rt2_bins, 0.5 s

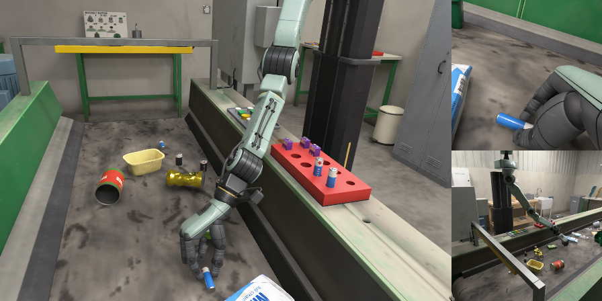R 526 494 20, 0 38 -93, 100 -1 -1, 7, tips 20 35 150, 22 69 151, 8 53 89, -13 48 79. Base. Camera 682 1050 590, -30 -86 -41, -95 30 5

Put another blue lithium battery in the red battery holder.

0 128 128 135 128 128 128 255 129 139 123 130 116 122 128 128 124 128 128 125 128 128 128
